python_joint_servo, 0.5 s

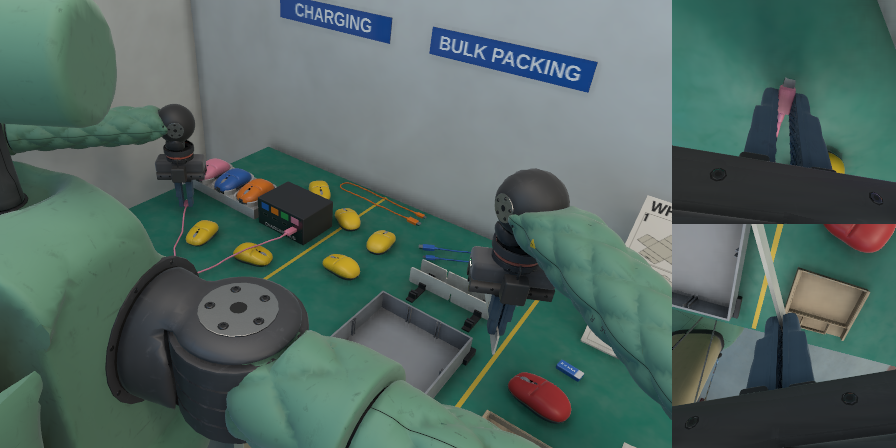R joints 89 105 -77 144 -80 96 -153, 381 -488 200, 0 0 -100, 21 -98 0, 1. L joints 75 57 -80 113 80 -90 80, 707 281 38, 1 0 -100, 41 -91 1, 11. Torso joints 586. Base. Camera -251 -452 750, 79 27 -55, 35 -93 4
right.servo_j([1.555, 1.824, -1.348, 2.505, -1.403, 1.684, -2.663])
right.gripper.move(0.001)
left.servo_j([1.301, 0.990, -1.403, 1.973, 1.403, -1.563, 1.397])
left.gripper.move(0.011)
torso.move(0.586)
base.move(0.000, 0.000, 0.000)

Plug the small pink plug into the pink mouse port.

right.gripper.move(0.000)
left.servo_j([1.327, 0.989, -1.389, 1.911, 1.431, -1.584, 1.060])
left.gripper.move(0.000)
